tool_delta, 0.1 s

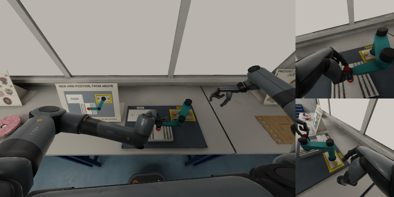R 457 506 415, -32 87 -38, -65 9 75, 33, tips 17 13 124, 27 80 125, 6 44 75, -13 40 66. L 65 549 294, 41 91 0, 17 -8 -98, 7, tips 17 -29 123, 25 -61 125, 6 -45 64, -14 -42 57. Base. Head -4 49. Camera 687, 0 75 66, 100 0 0

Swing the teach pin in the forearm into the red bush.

R500500500500500500499t500500500i500500500m500500500r500500499 L499501501500500500498t500501500i500500500m500500500r500501500 B500500500 E500500
